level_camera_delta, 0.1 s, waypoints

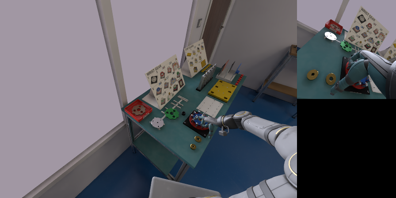R 308 579 369, -16 98 -9, -44 1 90, 77, tips 13 -12 103, 18 35 54, 4 119 95. Base. Camera 1481, 0 68 73, 100 0 0

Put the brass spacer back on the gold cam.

R497555493499495503499t501500500i500500500m500499500 B500501500
